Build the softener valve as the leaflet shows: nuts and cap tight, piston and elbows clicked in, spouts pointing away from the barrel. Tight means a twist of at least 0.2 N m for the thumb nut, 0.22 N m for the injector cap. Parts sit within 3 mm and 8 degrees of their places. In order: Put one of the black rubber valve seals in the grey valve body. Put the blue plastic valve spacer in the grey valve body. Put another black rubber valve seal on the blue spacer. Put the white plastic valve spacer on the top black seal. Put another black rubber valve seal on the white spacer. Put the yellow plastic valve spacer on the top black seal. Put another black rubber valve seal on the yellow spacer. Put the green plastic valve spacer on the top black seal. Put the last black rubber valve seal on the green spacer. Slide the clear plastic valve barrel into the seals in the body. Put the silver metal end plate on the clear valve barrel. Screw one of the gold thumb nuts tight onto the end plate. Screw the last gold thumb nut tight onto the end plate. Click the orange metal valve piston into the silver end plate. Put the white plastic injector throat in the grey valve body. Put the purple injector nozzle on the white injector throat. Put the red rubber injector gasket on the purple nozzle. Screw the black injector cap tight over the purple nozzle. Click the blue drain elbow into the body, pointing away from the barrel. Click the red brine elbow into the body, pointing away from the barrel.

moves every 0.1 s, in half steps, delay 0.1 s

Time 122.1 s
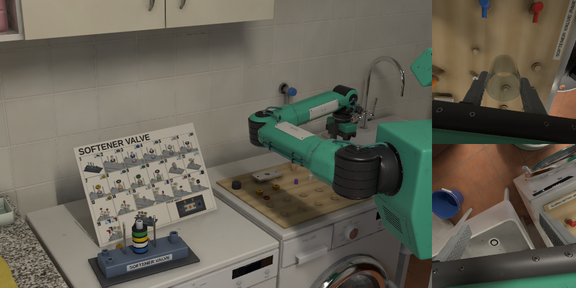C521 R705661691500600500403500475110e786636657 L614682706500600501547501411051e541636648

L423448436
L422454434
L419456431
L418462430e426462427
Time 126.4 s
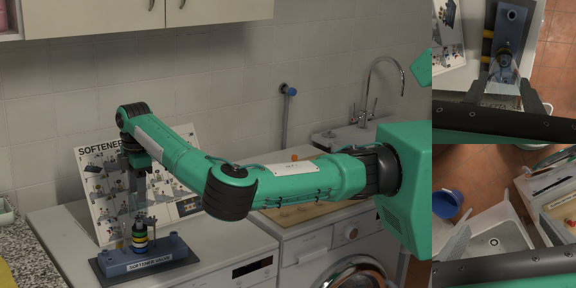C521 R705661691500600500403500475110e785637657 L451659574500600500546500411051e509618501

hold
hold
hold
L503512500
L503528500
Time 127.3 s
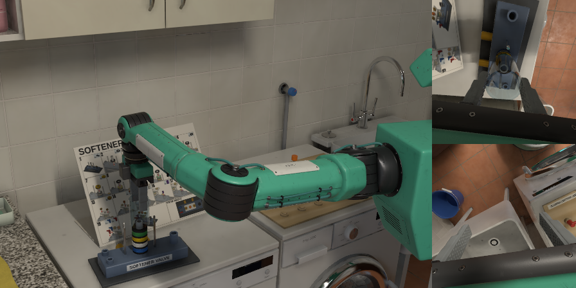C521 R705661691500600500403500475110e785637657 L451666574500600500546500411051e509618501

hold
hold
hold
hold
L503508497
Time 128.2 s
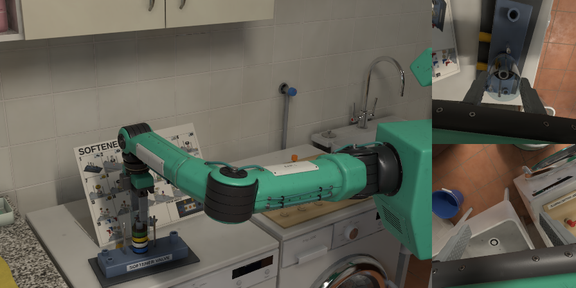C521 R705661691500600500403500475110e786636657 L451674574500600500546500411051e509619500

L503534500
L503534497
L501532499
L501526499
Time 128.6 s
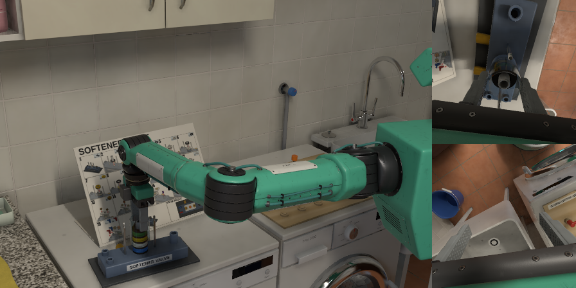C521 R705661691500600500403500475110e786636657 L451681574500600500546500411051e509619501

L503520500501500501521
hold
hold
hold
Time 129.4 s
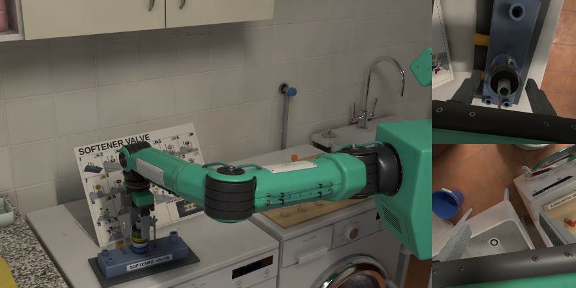C521 R705661691500600500403500475110e786636657 L451684574500600500546500411072e509619501

L549440526500500500503e503502497
L566448547e496504504
L572460566
L572474579499500499500
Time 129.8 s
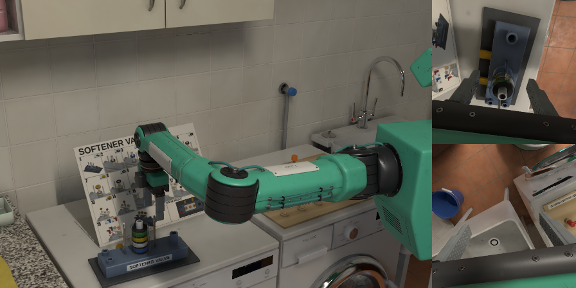C521 R705661691500600500403500475110e785636657 L462673582499600500546501411075e510619500

L570484583
L569490585
L568492586501498499500
L568494586e459532571
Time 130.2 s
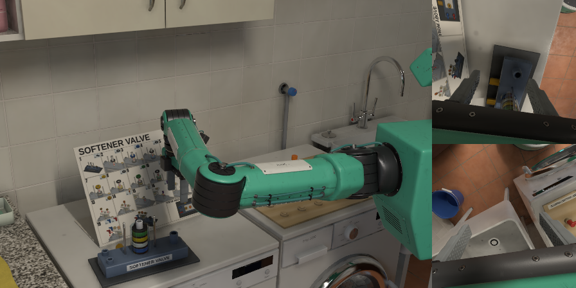C521 R705661691500600500403500475110e785636657 L475671599500600500547500412075e503621509

L566498588500500500500e460536577
L564500591
L562504589
L562504589
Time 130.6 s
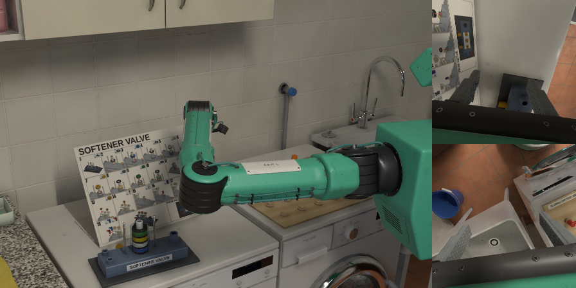C521 R705661691500600500403500475110e786636657 L491670621500600500547500412075e495627526

L562506589
L562508589500498500500
L561510591
L561512591
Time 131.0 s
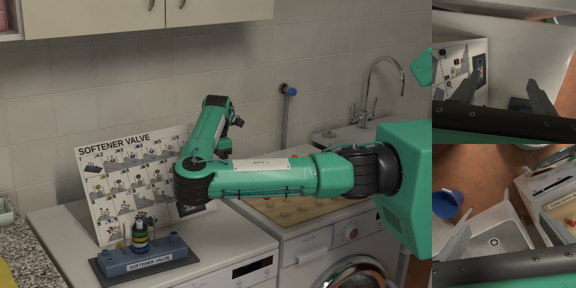C521 R705661691500600500403500475110e786636657 L503672638500600500548500412075e490634547

L559514589
L558516588
L559518589
L559520589
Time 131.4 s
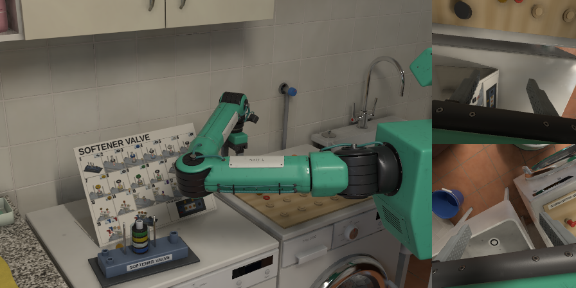C521 R705661691500600500403500475110e786636657 L516676659500600499548499412075e490641571

L559520589503498500500
L558522591
L555526588e537512596
L556530587
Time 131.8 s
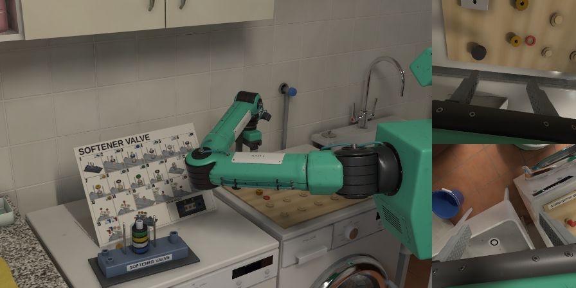C521 R705661691500600500403500475110e786636657 L531682681500600500549500413075e496646594

L555532585
L555536585
L553540584
L550544578
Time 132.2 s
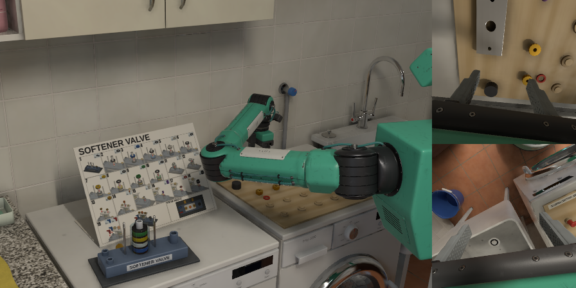C521 R705661691500600500403500475110e786636657 L542689698500600500549500413075e506649613

L546544569501498501500
L533536549
L520524529
L508512510
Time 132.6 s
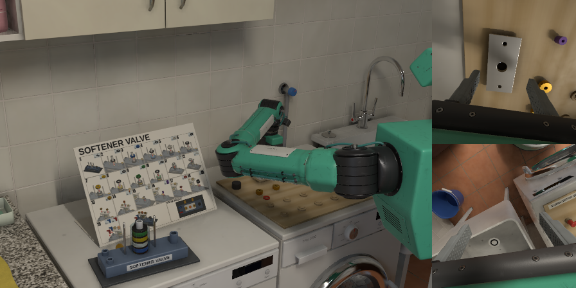C521 R705661691500600500403500475110e786636657 L552698714500600499550500413075e517652627

L500502500
hold
hold
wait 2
L497498497
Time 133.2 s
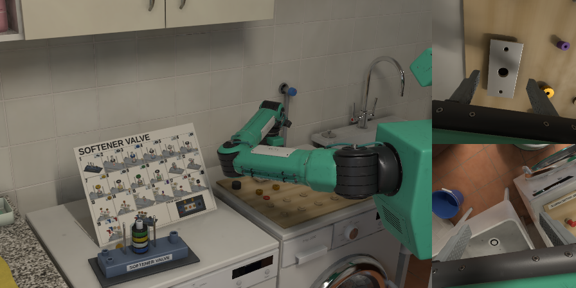C521 R705661691500600500403500475110e786636657 L553700715500600500550500413075e518653628

L496498496
hold
hold
hold
L500508500500498500500
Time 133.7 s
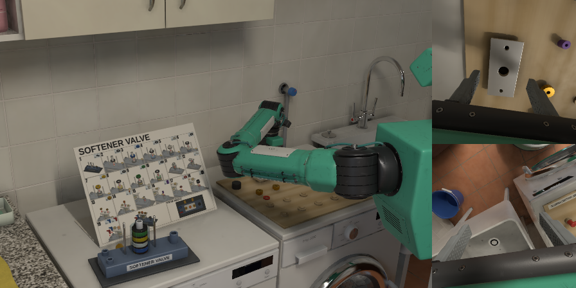C521 R705661691500600500403500475110e786636657 L552700715500600500550500413075e518653628

L500518500500496500500
L500530500500494500500
L500534500501492499500
L500528497501494499500
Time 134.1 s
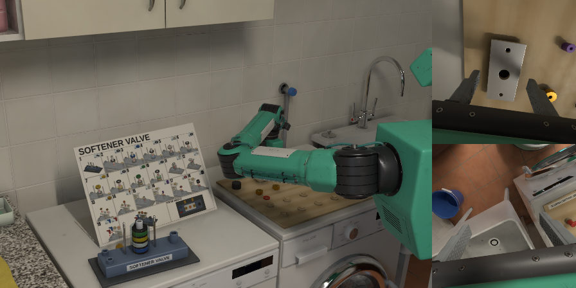C521 R705661691500600500403500475110e786636657 L552703715499600500552500415075e519655628

L500516497500498500500
L500506497
hold
L499500499500500500466
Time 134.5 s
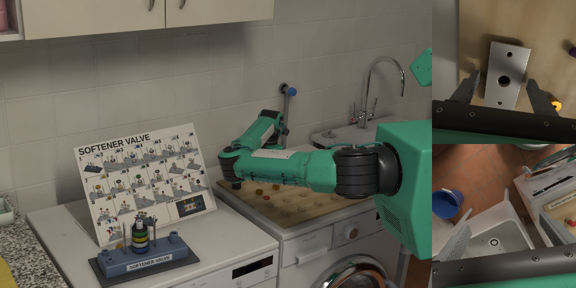C521 R705661691500600500403500475110e786636657 L553708715500600500554500416075e519657627

hold
L500498497
hold
L500494497
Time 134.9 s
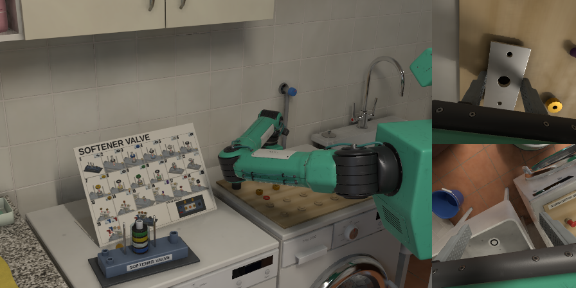C521 R705661691500600500403500475110e786636657 L552708715500600500554500416054e519657627

L501484493
L501468484
R500498497 L497448462
L492434438
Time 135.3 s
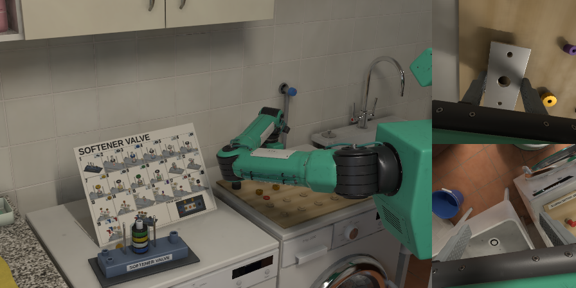C521 R705661691500600500403500475110e786636657 L553704713500600500554500416054e518656627

L479434422500502500500
L468442411
L459448406499502499500
L456454406
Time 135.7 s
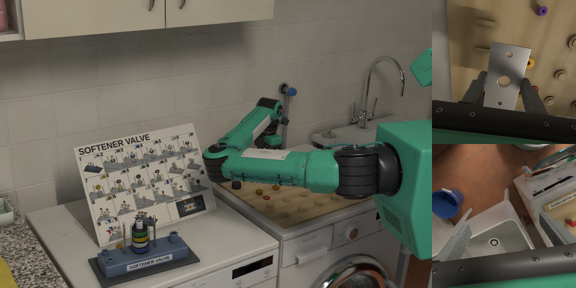C521 R705661691500600500403500475110e786636657 L548692699499600501553501416054e507651615

L452460405
L449464405497502500500
L446468405
L443470405500502500500
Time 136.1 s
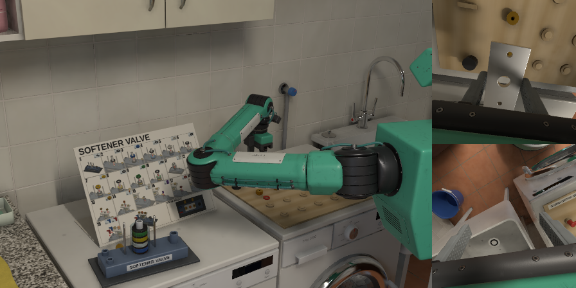C521 R705661691500600500403500475110e786636657 L538683679500600500552501415054e497647596

L443472405
L440474405
L439476407497502500500
L438478408
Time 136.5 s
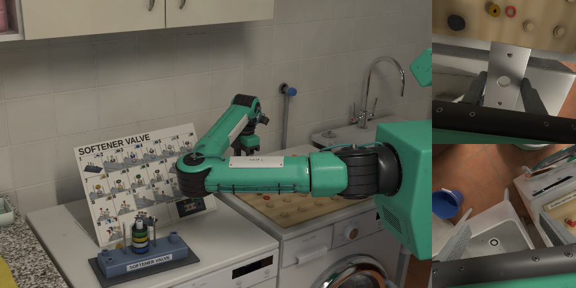C521 R705661691500600500403500475110e786636657 L524677656500600501551501414054e490642574

L438480408
L439482409500502500500
L438482411
L435484411
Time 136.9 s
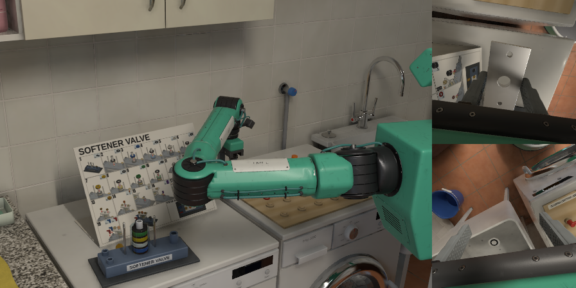C521 R705661691500600500403500475110e786636657 L511673639500600500550500414054e489635549

L435486414500502500500
L434486412
L432488414
L431490413e535472423
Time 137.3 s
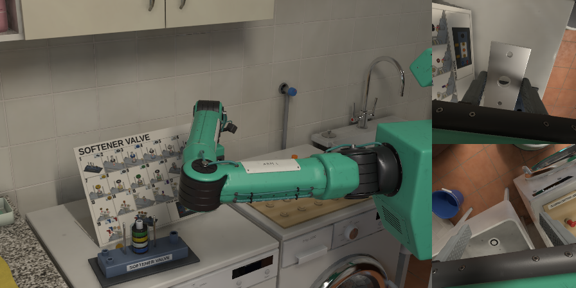C521 R705661691500600500403500475110e786636657 L495670618500600500549500413054e495627527

L430492414500502500500e535478432
L430494417e534484439
L428496418500502500500
L427498420
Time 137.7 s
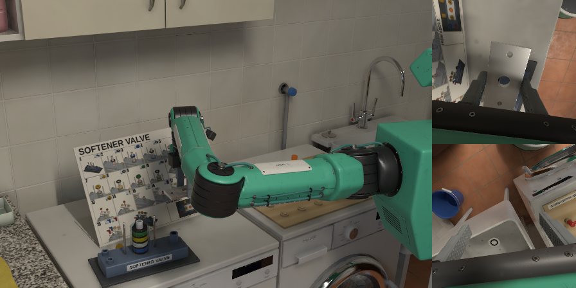C521 R705661691500600500403500475110e786636657 L479669599500600501548500412054e503621510

L424500420
L424504423499502501500
L425508428e513498482
L428508437e507504490
